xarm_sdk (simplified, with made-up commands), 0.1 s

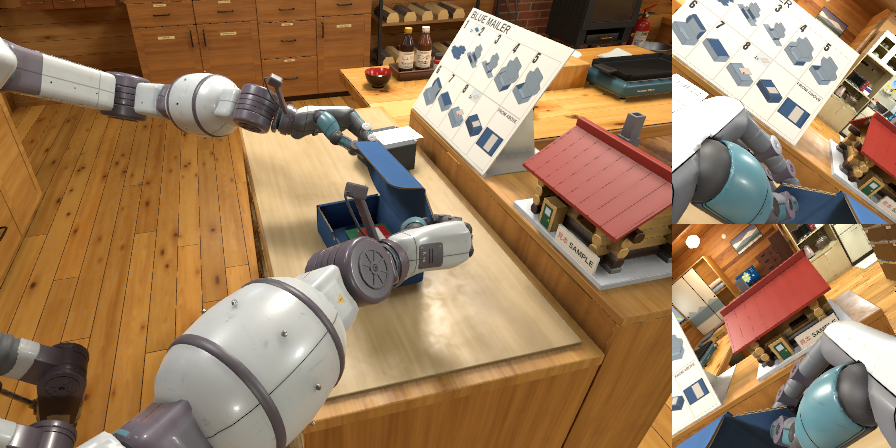R 853 -182 940, 34 86 -38, 93 -37 0, 0, tips 21 49 152, 29 65 153, 6 70 154. L 834 100 942, 46 -80 -38, -87 -50 0, 0, tips 21 -49 152, 32 -65 154, 6 -71 154. Base. Camera 538 -760 1388, 21 79 -57, 96 -26 -1
right.set_servo_cartesian([853.2, -182.0, 940.0, -179.7, -67.6, 67.8])
right.set_gripper_position(0)
right.move_thumb(21.0, 49.2, 151.8)
right.move_index(28.6, 65.2, 153.3)
right.move_middle(6.3, 70.4, 153.6)
left.set_servo_cartesian([834.2, 99.7, 941.9, 179.5, -67.9, -59.7])
left.set_gripper_position(0)
left.move_thumb(21.3, -49.1, 152.4)
left.move_index(32.2, -64.5, 153.5)
left.move_middle(5.7, -70.6, 154.1)
base.move(0.0, 0.0, 0.0)

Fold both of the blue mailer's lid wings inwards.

right.set_servo_cartesian([851.2, -180.4, 939.1, -179.9, -68.1, 63.0])
right.move_thumb(24.3, 73.3, 141.6)
right.move_index(29.1, 49.9, 146.2)
right.move_middle(6.1, 62.4, 149.8)
left.set_servo_cartesian([831.6, 98.2, 940.9, 179.5, -67.9, -54.7])
left.move_thumb(24.1, -74.0, 142.2)
left.move_index(29.3, -48.2, 145.8)
left.move_middle(6.6, -61.0, 149.8)
base.move(-0.1, -0.1, 0.0)
